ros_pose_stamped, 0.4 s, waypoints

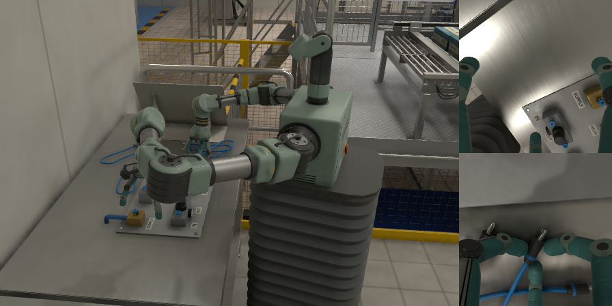R 564 -298 2, 6 16 -98, 95 -31 0, 22, tips 0 -19 133, 17 10 133, -17 9 133. L 422 335 190, -5 16 -99, 96 26 0, 142, tips 0 82 147, 71 -41 147, -71 -41 147. Base. Camera -172 1264 912, 31 -83 -46, -93 -36 0
right_pose: {position: {x: 0.5639, y: -0.2980, z: 0.0024}, orientation: {x: -0.807, y: -0.584, z: -0.071, w: 0.050}}
right_gripper: {position: 0.0225}
right_thumb: {thumb_x: 0.0000, thumb_y: -0.0189, thumb_z: 0.1326}
right_index: {index_x: 0.0172, index_y: 0.0097, index_z: 0.1328}
right_middle: {middle_x: -0.0166, middle_y: 0.0095, middle_z: 0.1326}
left_pose: {position: {x: 0.4217, y: 0.3347, z: 0.1900}, orientation: {x: -0.605, y: -0.792, z: -0.050, w: 0.069}}
left_gripper: {position: 0.1421}
left_thumb: {thumb_x: 0.0000, thumb_y: 0.0820, thumb_z: 0.1466}
left_index: {index_x: 0.0710, index_y: -0.0410, index_z: 0.1466}
left_middle: {middle_x: -0.0711, middle_y: -0.0410, middle_z: 0.1466}
base: {forward: 0.0000, left: 0.0000, turn_left: 0.000}

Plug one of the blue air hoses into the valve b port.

right_pose: {position: {x: 0.5630, y: -0.2976, z: 0.0003}, orientation: {x: -0.807, y: -0.584, z: -0.071, w: 0.051}}
right_gripper: {position: 0.0158}
right_thumb: {thumb_x: 0.0000, thumb_y: -0.0166, thumb_z: 0.1315}
right_index: {index_x: 0.0120, index_y: 0.0063, index_z: 0.1311}
right_middle: {middle_x: -0.0114, middle_y: 0.0066, middle_z: 0.1310}
left_pose: {position: {x: 0.4220, y: 0.3345, z: 0.1899}, orientation: {x: -0.605, y: -0.791, z: -0.050, w: 0.069}}
left_index: {index_x: 0.0711, index_y: -0.0410, index_z: 0.1465}
base: {forward: 0.0000, left: -0.0001, turn_left: 0.000}
